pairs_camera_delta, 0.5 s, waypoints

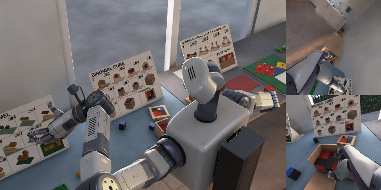R 157 195 2056, -68 72 12, -47 -56 68, 27, tips 14 17 124, 15 73 126, 6 45 63, -10 43 56, -22 42 51. L -339 87 1264, -77 -9 63, 44 -79 43, 96, tips 15 12 123, 21 -106 124, 4 -106 125, -13 -107 122, -28 -104 102. Base. Camera 2225, 1 -78 -63

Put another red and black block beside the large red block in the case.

R: position x=+19 y=-10 z=+5 rotation rx=+0.2 ry=+0.0 rz=+0.0 grip=+9 thumb thumb_x=+1 thumb_y=-4 thumb_z=+0 index index_x=+0 index_y=+8 index_z=+0 middle middle_x=+0 middle_y=+0 middle_z=+6 ring ring_x=+0 ring_y=-2 ring_z=+6 little little_x=+0 little_y=-1 little_z=+4 | L: position x=+0 y=+1 z=+1 | base forward=+0 left=+0 turn_left=+0.0
